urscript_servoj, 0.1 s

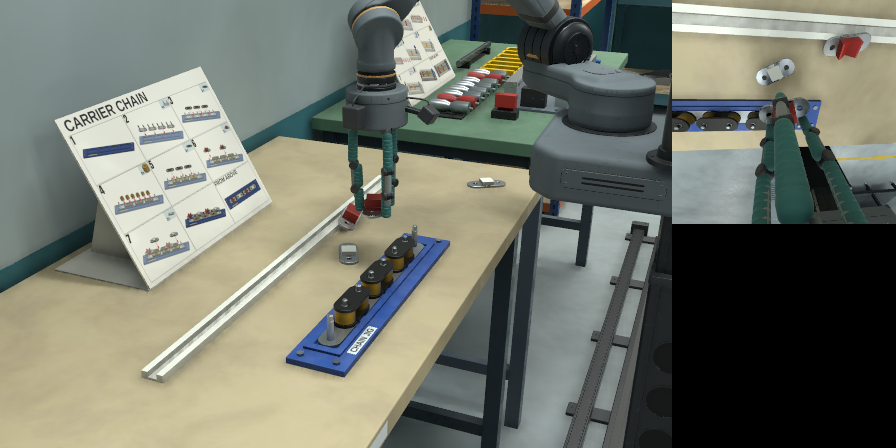R joints 41 -94 36 102 -11 51 -7, 395 201 950, -4 0 -100, 70 -72 -3, 48. Torso joints 803. Base. Camera -81 1454 1471, 37 -84 -39, -91 -41 0
servoj([0.7128, -1.6383, 0.6233, 1.7729, -0.1868, 0.8959, -0.1192])
rq_move(158)
set_torso([0.803])
set_base([0.000, 0.000, 0.0000])

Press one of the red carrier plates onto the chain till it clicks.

servoj([0.6393, -1.7070, 0.6431, 1.7461, -0.2024, 0.8836, 0.1451])
rq_move(176)
